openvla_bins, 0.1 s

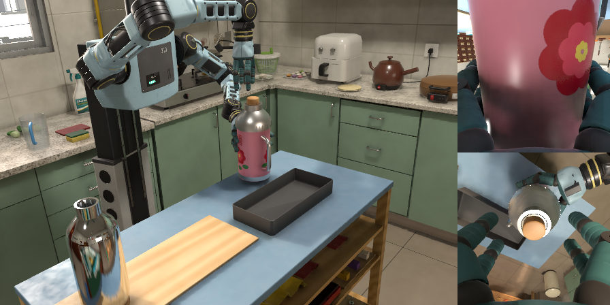R 51 -224 1298, 5 92 38, 19 -38 90, 78, tips 19 -47 131, 19 47 131, -19 47 131, -19 -47 131. L 84 -37 1374, 34 57 -75, 94 -17 29, 106, tips 19 61 131, 19 -61 132, -19 -64 131, -19 63 131. Base. Camera 627, -5 -92 -38

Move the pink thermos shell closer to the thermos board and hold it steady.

130 130 128 128 127 128 177 128 128 128 128 128 128 128 128 128 128 128 128 128 131 129 128 128 128 209 128 128 128 128 128 128 128 128 128 128 128 128 128 128 128
